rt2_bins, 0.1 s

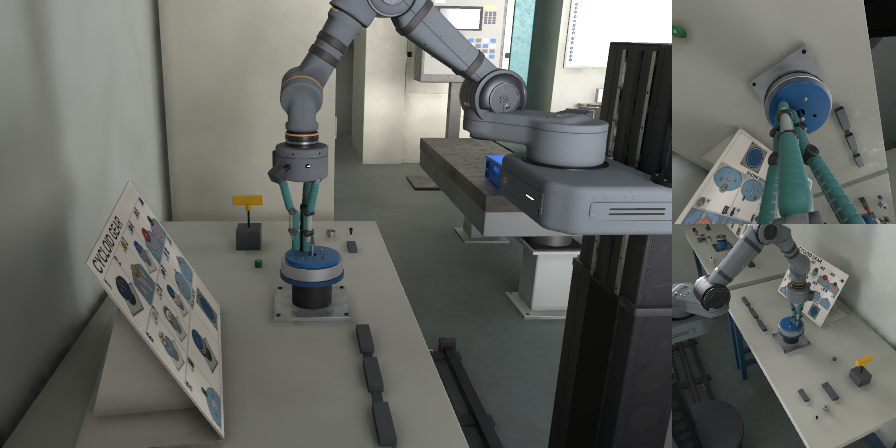R 539 -77 123, 0 0 -100, -98 -19 0, 9. Base. Camera 559 1097 532, -7 -95 -30, -100 7 2

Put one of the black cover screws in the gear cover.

0 128 128 128 128 128 90 242 128 128 128
